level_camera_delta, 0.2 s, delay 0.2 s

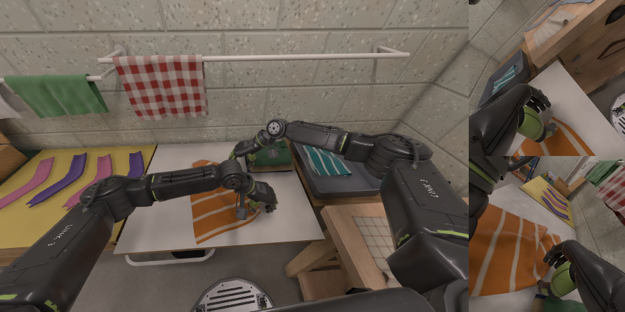R 32 501 437, -5 100 0, -99 -5 9, 38, tips 15 20 124, 21 74 125, 4 74 125, -13 74 122, -27 76 109. L 95 535 261, -1 100 0, -100 -1 -9, 34, tips 15 -23 124, 21 -71 125, 4 -72 126, -13 -72 121, -27 -74 109. Base. Head -8 45. Camera 588, 0 71 70, 100 0 0

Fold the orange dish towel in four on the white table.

R513470496500516500501t500500500i500500500m500500500r500500500l500500500 L484464497501482500504t500503500i500499500m500499500r500499500l500499500 B500500500 E499500
